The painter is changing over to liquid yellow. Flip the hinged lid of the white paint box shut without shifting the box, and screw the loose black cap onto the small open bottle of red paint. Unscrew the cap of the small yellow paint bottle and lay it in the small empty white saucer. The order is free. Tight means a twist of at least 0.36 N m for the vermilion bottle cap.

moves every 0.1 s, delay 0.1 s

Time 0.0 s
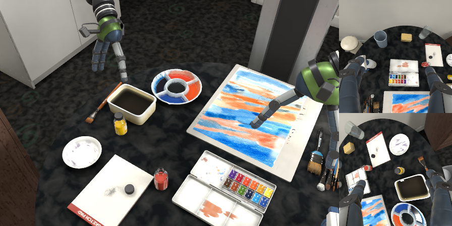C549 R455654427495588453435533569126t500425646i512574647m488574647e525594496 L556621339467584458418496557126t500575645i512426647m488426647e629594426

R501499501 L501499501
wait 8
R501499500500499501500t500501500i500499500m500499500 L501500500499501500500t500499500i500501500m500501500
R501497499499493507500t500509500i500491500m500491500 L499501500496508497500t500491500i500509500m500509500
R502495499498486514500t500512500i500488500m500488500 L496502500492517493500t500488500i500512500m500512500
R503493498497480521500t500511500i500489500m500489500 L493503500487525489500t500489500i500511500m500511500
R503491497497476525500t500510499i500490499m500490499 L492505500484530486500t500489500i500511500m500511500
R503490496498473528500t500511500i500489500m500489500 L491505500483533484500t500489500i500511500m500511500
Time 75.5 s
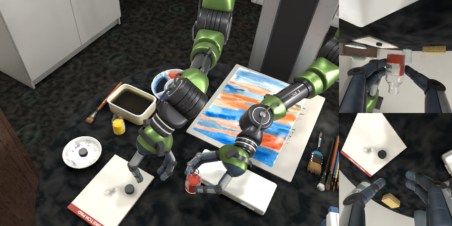C549 R486683356489596473592520534044t500469645i512530647m488530647e533638461 L514686354412534466536500407031t500524644i512476646m488476646e627649437

R463521502518469500500
R468518502517473497500
R474514502515478496500
R481510501511483496500
R489505501507489497500
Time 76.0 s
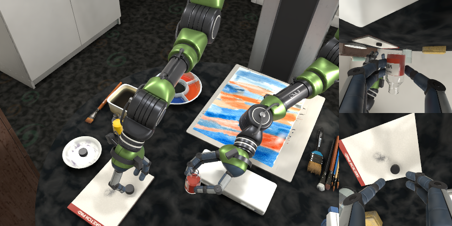C549 R470693358498600496566504575044t500469645i512530647m488530647e521630452 L514686354412534466536500407031t500524644i512476646m488476646e627649437

hold
R499499501501498500500
hold
hold
hold
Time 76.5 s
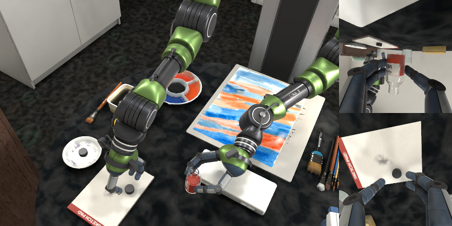C549 R468694358500600500561500579044t500469645i512530647m488530647e518626448 L514686354412534466536500407031t500524644i512476646m488476646e627649437

R500507502
R500515502
R500521502
R501522502
R501519502
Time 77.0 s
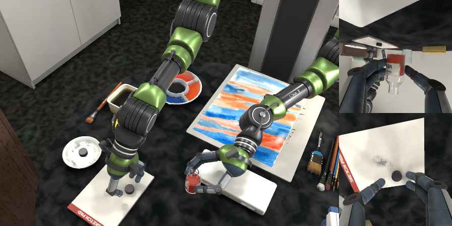C549 R468699358500600500561500579044t500469645i512530647m488530647e517625448 L514686354412534466536500407031t500524644i512476646m488476646e627649437

R501515502
hold
R501504501
hold
hold
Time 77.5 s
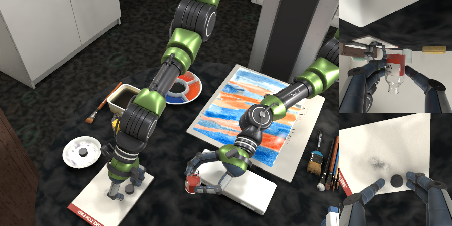C549 R468704358500600500561500579044t500469645i512530647m488530647e517624447 L514686354412534466536500407031t500524644i512476646m488476646e627649437

hold
Rt500504500i500496500m500496500
Rt500505500i500495500m500495500 Lt500467485m500531485
hold
Rt500505500i500495500m500495500
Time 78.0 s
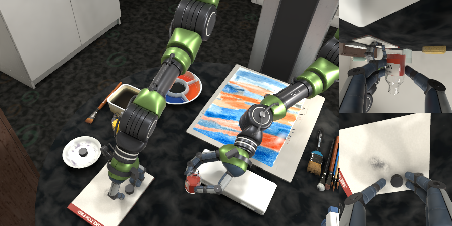C549 R468704358500600500561500579038t500472645i512527646m488528647e517624446 L514686354412534466536500407031t500524644i512476646m488476646e627649437

Rt500505500i500495500m500495500
Rt500505500i500495500m500495500
Rt500505500i500495500m500495500
Rt500505500i500495500m500495500
Rt500505500i500495500m500495500
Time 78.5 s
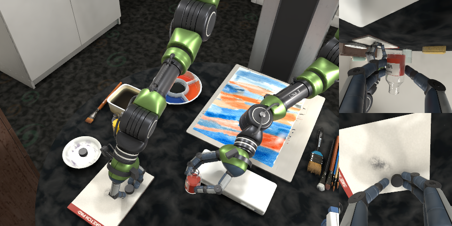C549 R468704358500600500561500579026t500478645i512520646m488522647e517624446 L514686354412534466536500407031t500525644i512476646m488477646e627649437

R501493502t500505500i500495500m500495500
R502479502t500501500i500495500m500495500
R512464500500498500500t500503499i500498499m500498499
R529453498500495500500t500508497i500495498m500494498
R547448496500492500500t500514494i500492496m500492496
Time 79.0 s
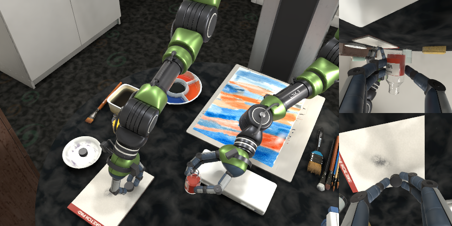C549 R470697358500600500560500580020t500480646i512517647m488518647e518626448 L514686354412534466536500407031t500525644i512476646m488477646e627649437

R561449495501490500500m500491497
R567451494501489500500t500513495i500490496m500490496
R570453493501489500500i500490497
R568455493500490499500m500489496
R564460494500491499500
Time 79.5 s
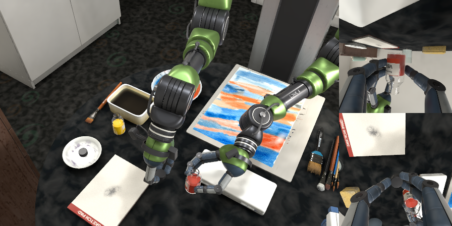C549 R491679355499600500550501587018t500483644i512517646m488518646e528632452 L514686354412534466536500407031t500525644i512476646m488477646e627649437

R554469495500493499500
R541482497501494499500
R527492498
hold
R507499500
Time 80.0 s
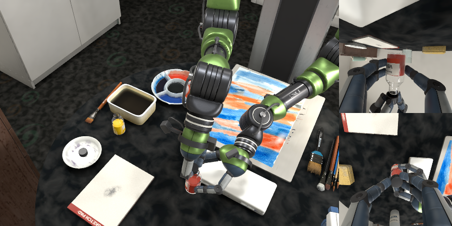C549 R512668353500600500541500591018t500483644i512517646m488518646e535633451 L514686354412534466536500407031t500525644i512476646m488477646e627649437

hold
hold
hold
R500503501
R500506501
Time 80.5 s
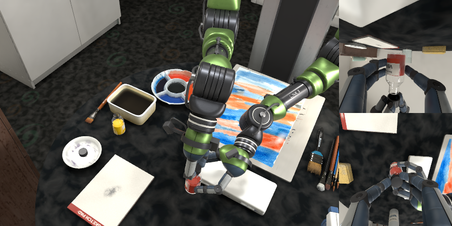C549 R513668353500600501541499591018t500483644i512517646m488518646e536633451 L514686354412534466536500407031t500525644i512476646m488477646e627649437

R500509501
R500510501 Lt500467486m500531485
R500509501
R500508501
R500507502
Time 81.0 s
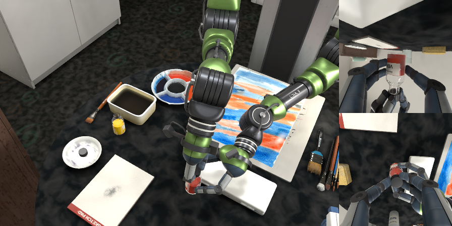C549 R513671353500600501541499591017t500483644i512516646m488518646e536633452 L515686354412535466536500407031t500525644i512477646m488477646e627649437

R500506502500502500500
R500505502500512500500
R500504503500524500500
R500504503500538501500
R500504503500549501500
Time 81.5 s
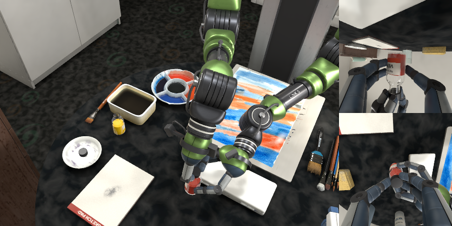C549 R513672353501600500554499584017t500483645i512516646m488518646e537633451 L514687354412535466536500407031t500526645i512477646m488477646e627649437

R500503503500556501500
R500504503500560501500
R500501502500561501500
R500501502500561501500t500511496m500488496
R500501502500558501500
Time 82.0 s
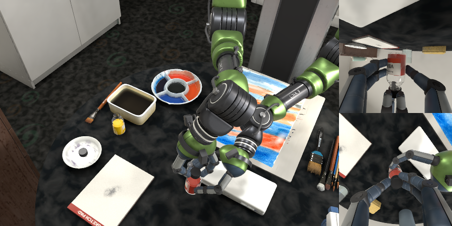C549 R513673353501600500598499522017t500483644i512515646m488519646e539627444 L514686354412534466536500407031t500526645i512477646m488478645e627649437

R500501502501555501500
R500500503501547501500 Lt500465484
R500500503501539501500
R500500503501526501500
hold
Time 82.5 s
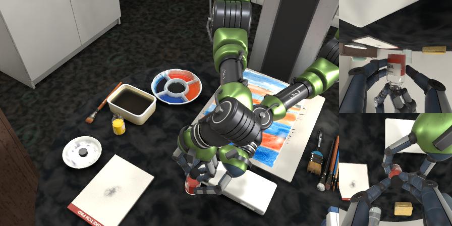C549 R513673353500600499591499459017t500483644i512515646m488519646e538616433 L514686354412535466536500407031t500526645i512478646m488478645e627649437

hold
hold
hold
hold
Rt500505498i500496498m500494498
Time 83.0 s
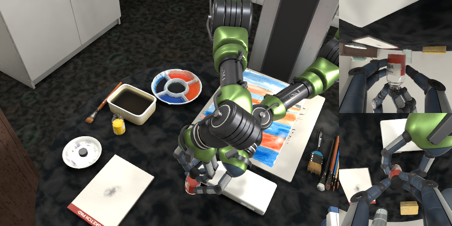C549 R513673353500600500586500448017t500483644i512515646m488519646e538613430 L514686354412535466536500407031t500526645i512478646m488478645e627649437

Rt500499500i500499500m500499500
Rt500498500i500501500m500501500
Rt500497500i500503500m500503500
Rt500497500i500504500m500504500
Rt500494500i500509500m500506500
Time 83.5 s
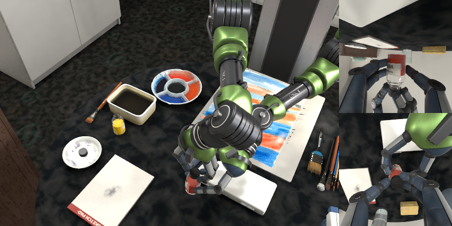C549 R513673354500600500586500448023t500480644i512518646m488522646e538613430 L514686354412534466536500407031t500526645i512478646m488478645e627649437

Rt500494501i500509500m500506500
Rt500495501i500508500m500503500
Ri500503500
Rt500498500m500499500
R501499501500492500500
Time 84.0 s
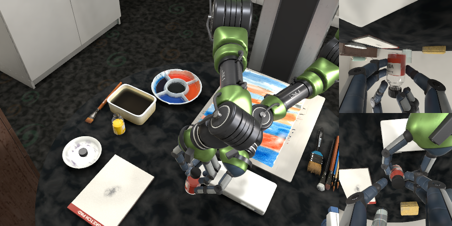C549 R513674354500600500586500448036t500474645i512527646m488527646e538613430 L514686354412534466536500407031t500526645i512478646m488478645e627649437

R500498500500478500500
R500498500500463500500
R500498500499452500500
R500500501499446500500
R499500501499443500500
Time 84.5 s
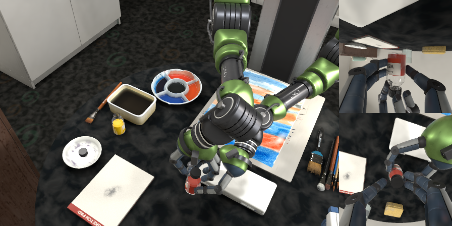C549 R513673353501600500599499487037t500473645i512527646m488526646e539619435 L514686354412534466536500407031t500526645i512478646m488478645e627649437

R499500501500442500500
R499500500499442501500
R500500500499444501500
R500500501499447501500
R500500501499453500500
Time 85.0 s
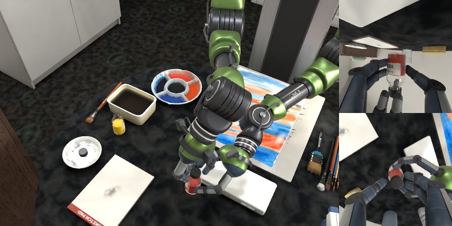C549 R513674353500600501578499562037t500473645i512527646m488526646e539630447 L514686354412534466536500407031t500526645i512478646m488478645e627649437

R500500501499459500500
R500500500499470500500
R500499500499482500500
hold
hold
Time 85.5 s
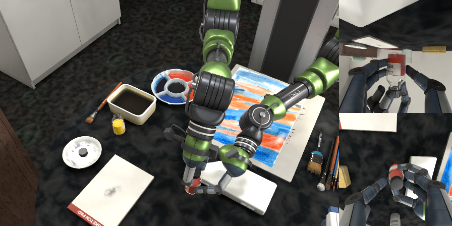C549 R513674352500600500542500591037t500473645i512527646m488526646e536633452 L514686354412534466536500407031t500526645i512478646m488478645e627649437

hold
hold
R501499500
R502499499
hold
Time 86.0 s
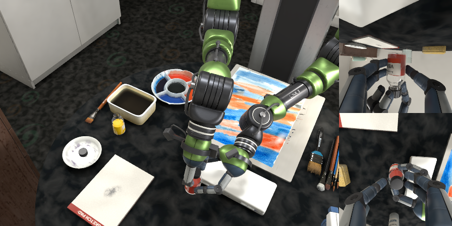C549 R513674352500600500541500591037t500473645i512527646m488526646e536634452 L514686354412534466536500407031t500526645i512478646m488478645e627649437

hold
hold
hold
Rt500504500i500496500m500495500
hold
Rt500504500i500496500
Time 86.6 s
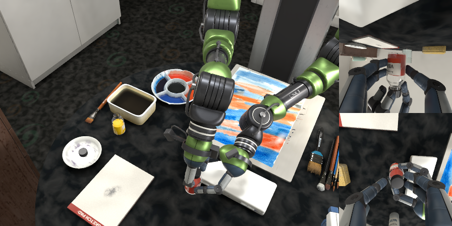C549 R514674352500600500541500591034t500474645i512526646m488524646e536633452 L514686354412534466536500407031t500526645i512478646m488478645e627649437

Rt500504500i500496500m500495500
Rt500504500i500496500m500495500
Rt500504500i500496500
Rt500504500i500496500m500495500
Rt500504500i500496500m500501500
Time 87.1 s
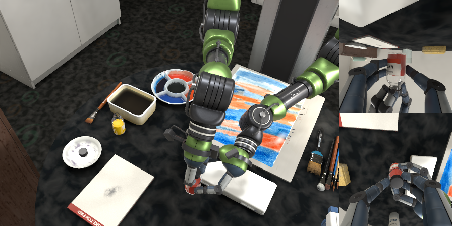C549 R514674352500600500541500591022t500480645i512520646m488519647e536633452 L514686354412534466536500407031t500526645i512478646m488478645e627649437

Rt500502500i500501500m500501500
Rt500504498i500496499m500495498
Rt500509496i500492497m500489496
Ri500491497m500489497
R500499501500508500500 L501499501
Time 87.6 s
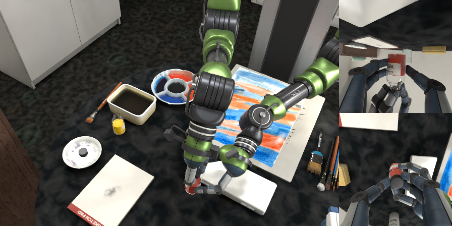C549 R514674352500600500541500591019t500483644i512519646m488518646e536633452 L514686354412534466536500407031t500526645i512478646m488478645e627649437

R500499501500522500500t500509497
R500499502500537500500i500492498
R500500501500548500500
R500500501500554501500m500490497
R500499501500557501500
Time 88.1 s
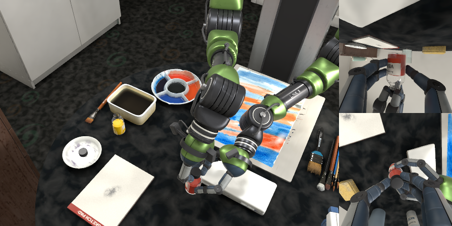C549 R514674352501600501574499568018t500483644i512518646m488517647e538632449 L515686354412534466536500407031t500526645i512478646m488478645e627649437

R500499502500558501500t500510496i500492497
R499499502500558501500t500512496i500491497m500489496
R500499502500557501500t500513495i500490496m500488495
R500499502500554501500
R500499502500548501500m500488496
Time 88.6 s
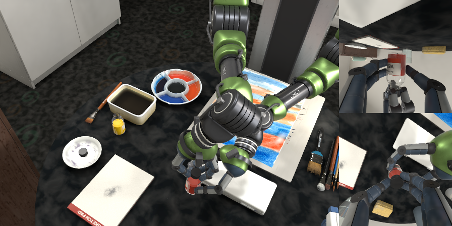C549 R513674353501600500600499494017t500483644i512518646m488517646e540623439 L515686354412534466536500407031t500526645i512478646m488478645e627649437

R500499502500541501500
R500499502501530500500
R500499502501518500500
Lm500529487
hold
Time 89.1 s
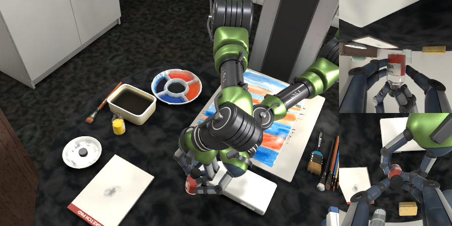C549 R513675353500600500586500449017t500483644i512518646m488517646e538613430 L515686354412534466536500407031t500526645i512478646m488478645e627649437

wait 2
Rt500509497i500493498m500491497
Rt500503499i500498499m500497499
Rt500499500i500501500m500501500
Rt500498500i500502500m500502500
Rt500497500i500503500m500503500
Rt500496500i500504500m500504500
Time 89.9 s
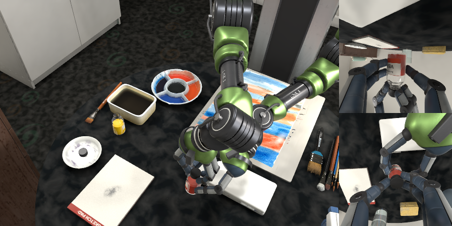C549 R513674353500600500586500448021t500481645i512520646m488519646e538612430 L515686354412534466536500407031t500526645i512478646m488478645e627649437

Rt500493500i500507500m500508500
Rt500494501i500505500m500506500
hold
hold
R500498501499498500500t500499500
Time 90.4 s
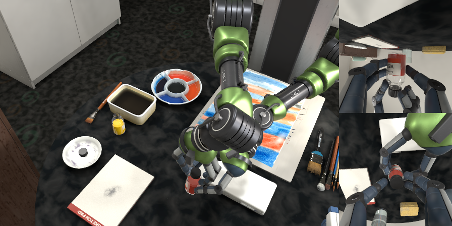C549 R513675353500600500586500448035t500474645i512526646m488526646e538612430 L515686354412534466536500407031t500526645i512478646m488478645e627649437

R500499501499485500500
R500499501500470500500
R500499501500456500500
R500499501500449500500
R500499501500445500500
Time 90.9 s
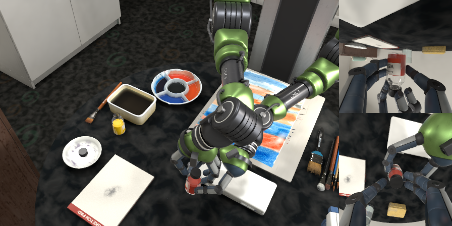C549 R514674353501600500598499479036t500473645i512526646m488526646e539618434 L515686354412534466536500407031t500526645i512478646m488478645e627649437

R500499500499443501500
R499499500499442501500
R500499501499442501500
R500499501499445500500
R500499501499449500500
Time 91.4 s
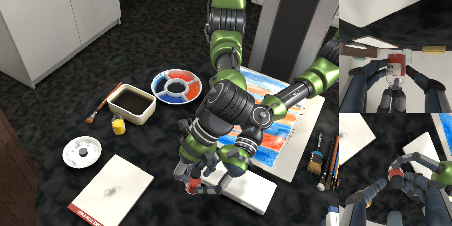C549 R514674352500600501583499556036t500473645i512526646m488526646e539629446 L515686354412534466536500407031t500526645i512478646m488478645e627649437

R500499500499456500500
R500499500499464500500
R500499500499476500500
hold
hold
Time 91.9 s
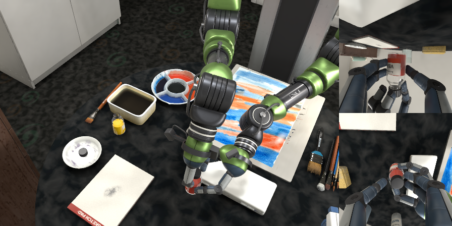C549 R514674352500600500543500590036t500473645i512526646m488526646e537633452 L515686354412534466536500407031t500526645i512478646m488478645e627649437

hold
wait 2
Rt500505500i500496500m500495500
hold
Ri500496500
Rt500505500i500496500m500495500
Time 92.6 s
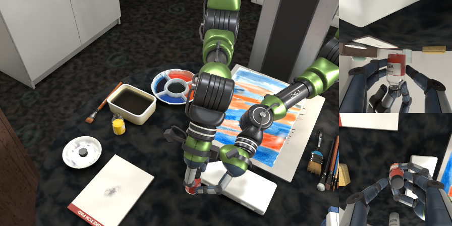C549 R514674352500600500541500591030t500476645i512524646m488523646e536633452 L515686354412534466536500407031t500526645i512478646m488478645e627649437

Rt500504500i500496500m500495500
Rt500504500i500496500m500495500
Rt500504500i500496500m500501500
Rt500504500i500501500m500501500
R500499501500508500500t500503499i500498499m500496499
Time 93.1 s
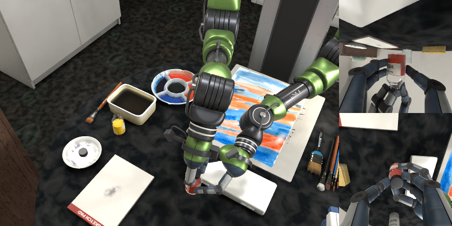C549 R514674352500600500541500591021t500481645i512520646m488519647e536633452 L515686354412534466536500407031t500526645i512478646m488478645e627649437

R500499502500522500500t500507497i500493498m500491498
R500500502500537500500t500511495i500488496m500487496
R500500502500548500500m500489496
R500499501500554501500t500512495i500490497
R499499501500557501500m500490497
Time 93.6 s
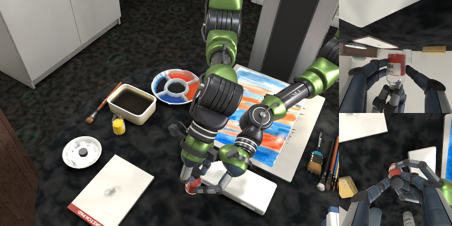C549 R514675352501600500568499573018t500483645i512518646m488518646e538632450 L515686354412534466536500407031t500526645i512478646m488478645e627649437

R500499501500558501500
R500499502500558501500t500513495i500489496m500489496
R500499502500557501500t500512495
R500499502500554501500t500513495
R500499502500548501500
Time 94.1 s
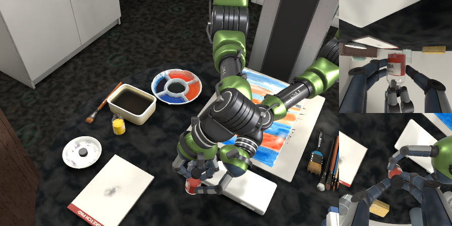C549 R513675353501600500600499502017t500484644i512518646m488518646e540623439 L515686354412534466536500407031t500526645i512478646m488478645e627649437

R500498502501541500500
R500498502501530500500
R500498502500518500500
R500499502500508500500
hold
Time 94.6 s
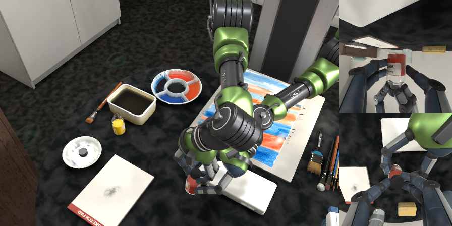C549 R513675353500600500587500450017t500484644i512518646m488517646e538613430 L515686354412534467536500407031t500526645i512478646m488478645e627649437

hold
hold
Rt500509496i500491497m500492497
Rt500503499i500497499m500497499
Rt500499500i500501500m500501500
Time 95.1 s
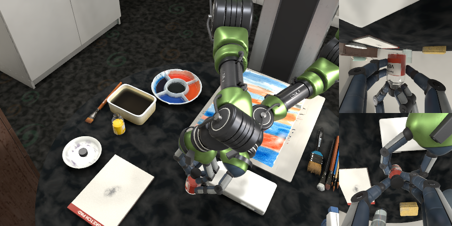C549 R513675353500600500586500449017t500484644i512518646m488518646e538612430 L515686354412534467535500406031t500526645i512478646m488478645e627649437

Rt500498500i500502500m500502500
Rt500497500i500504500m500503500
Rt500496500i500504500m500504500
Rt500492500i500508500m500506500
Ri500505500
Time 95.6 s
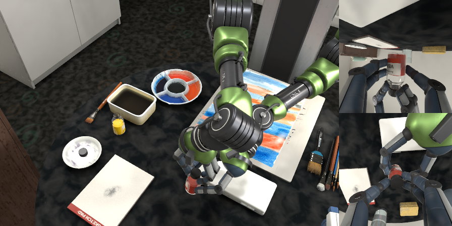C549 R513675353500600500586500449024t500480645i512522646m488521646e538612430 L515686354412534467536500407031t500526645i512478646m488478645e627649437

Rt500495501i500503500m500504500
hold
R500498501500498500500 Lt500464483m500528488
R500499501500486500500
R500499500500472500500
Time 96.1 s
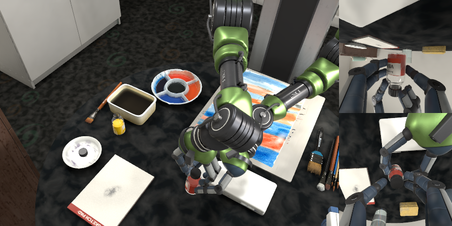C549 R513675353500600500586500450037t500473646i512526646m488526646e538612430 L515686354412534466536500407031t500526645i512478646m488478645e627649437

R501500500500458500500
R500499500500450500500
R500499501499446500500
R500499501499445501500
R500499501499448501500
